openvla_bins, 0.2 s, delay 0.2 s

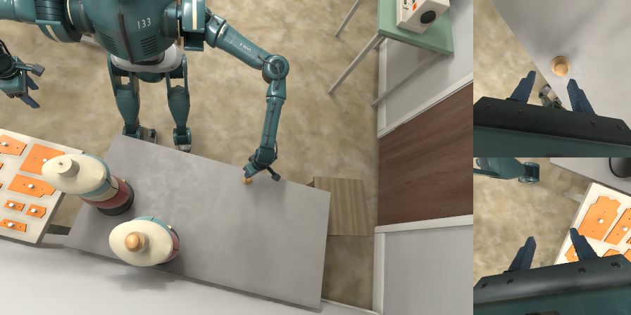R -668 -204 821, -14 34 93, 29 91 -29, 62. L 72 63 1081, -15 34 93, -83 47 -30, 58. Base. Camera 1835, 15 -34 -93

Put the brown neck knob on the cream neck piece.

128 128 128 128 128 128 143 128 128 128 128 128 128 134 128 128 129
